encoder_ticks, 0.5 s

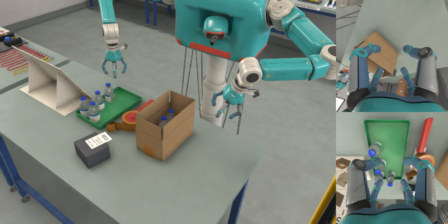R joints 68 82 -91 116 83 -63 7, 374 -384 222, 0 -1 -100, 73 68 -1, 65, tips 0 -39 123, 39 0 123, 0 39 123, -40 0 123. L joints 54 64 -57 109 92 -72 -40, 423 230 281, -1 -35 -94, 2 94 -35, 66, tips 0 40 123, 39 0 123, 0 -39 123, -39 0 123. Torso joints 644. Base. Camera 1299 558 969, -66 -44 -61, -56 83 1
2817,2976,1016,3362,2990,1333,2126,65,0,-39,123,39,0,123,0,39,123,-40,0,123,2663,2781,1401,3290,3100,1224,1597,66,0,40,123,39,0,123,0,-39,123,-39,0,123,644,0,0,2048

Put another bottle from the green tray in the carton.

2730,3015,988,3258,3007,1442,1967,66,0,-39,123,40,0,123,0,40,122,-40,0,123,2662,2781,1401,3290,3100,1224,1596,66,0,39,123,40,0,123,0,-40,123,-40,0,123,644,0,0,2048
